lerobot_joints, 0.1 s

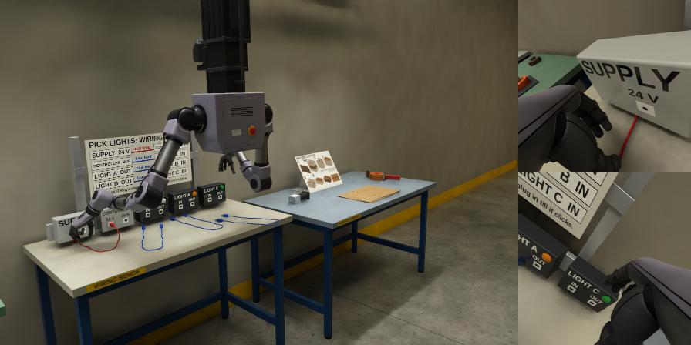R joints -3 0 141 0 -101 0, 385 -270 245, 0 0 -100, 100 0 0, 96, tips 15 -12 123, 26 105 124, 5 106 125, -16 106 122, -40 102 103. L joints -9 33 89 1 -56 77, 427 550 53, 18 -10 -98, -48 -88 0, 32, tips 15 -23 124, 23 -71 125, 5 -70 125, -11 -40 66, -27 -37 59. Torso joints 605. Base. Camera -1439 1149 677, 72 -66 -19, -68 -73 -3
{"right_j1.pos": -3.3, "right_j2.pos": -0.1, "right_j3.pos": 141.1, "right_j4.pos": 0.0, "right_j5.pos": -100.7, "right_j6.pos": -0.1, "right_grip.pos": 100, "right_thumb_x.pos": 15.0, "right_thumb_y.pos": -12.1, "right_thumb_z.pos": 123.0, "right_index_x.pos": 25.9, "right_index_y.pos": 105.5, "right_index_z.pos": 124.4, "right_middle_x.pos": 5.0, "right_middle_y.pos": 106.4, "right_middle_z.pos": 125.3, "right_ring_x.pos": -16.1, "right_ring_y.pos": 106.2, "right_ring_z.pos": 121.7, "right_little_x.pos": -39.7, "right_little_y.pos": 102.0, "right_little_z.pos": 103.2, "left_j1.pos": -8.8, "left_j2.pos": 33.0, "left_j3.pos": 88.5, "left_j4.pos": 0.7, "left_j5.pos": -55.6, "left_j6.pos": 77.4, "left_grip.pos": 34, "left_thumb_x.pos": 15.0, "left_thumb_y.pos": -23.0, "left_thumb_z.pos": 124.3, "left_index_x.pos": 22.6, "left_index_y.pos": -70.5, "left_index_z.pos": 125.3, "left_middle_x.pos": 5.0, "left_middle_y.pos": -70.3, "left_middle_z.pos": 125.3, "left_ring_x.pos": -11.3, "left_ring_y.pos": -40.1, "left_ring_z.pos": 66.3, "left_little_x.pos": -27.0, "left_little_y.pos": -37.5, "left_little_z.pos": 59.4, "t1.pos": 604.7, "forward.pos": 0.0, "left.pos": 0.0, "turn_left.pos": 0.0}

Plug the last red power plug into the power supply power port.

{"right_j1.pos": -3.3, "right_j2.pos": 0.0, "right_j3.pos": 141.1, "right_j4.pos": 0.0, "right_j5.pos": -100.8, "right_j6.pos": 0.0, "right_grip.pos": 100, "right_thumb_x.pos": 15.0, "right_thumb_y.pos": -12.0, "right_thumb_z.pos": 123.1, "right_index_x.pos": 25.9, "right_index_y.pos": 105.4, "right_index_z.pos": 124.4, "right_middle_x.pos": 5.0, "right_middle_y.pos": 106.3, "right_middle_z.pos": 125.3, "right_ring_x.pos": -16.1, "right_ring_y.pos": 106.2, "right_ring_z.pos": 121.8, "right_little_x.pos": -39.7, "right_little_y.pos": 102.0, "right_little_z.pos": 103.2, "left_j1.pos": -4.3, "left_j2.pos": 30.0, "left_j3.pos": 82.5, "left_j4.pos": -1.4, "left_j5.pos": -53.0, "left_j6.pos": 75.2, "left_grip.pos": 25, "left_thumb_x.pos": 15.0, "left_thumb_y.pos": -28.0, "left_thumb_z.pos": 124.3, "left_index_x.pos": 22.6, "left_index_y.pos": -65.5, "left_index_z.pos": 125.3, "left_middle_x.pos": 5.0, "left_middle_y.pos": -65.3, "left_middle_z.pos": 125.3, "left_ring_x.pos": -11.5, "left_ring_y.pos": -40.6, "left_ring_z.pos": 66.2, "left_little_x.pos": -27.3, "left_little_y.pos": -37.4, "left_little_z.pos": 59.5, "t1.pos": 604.7, "forward.pos": 0.1, "left.pos": 0.0, "turn_left.pos": 0.0}
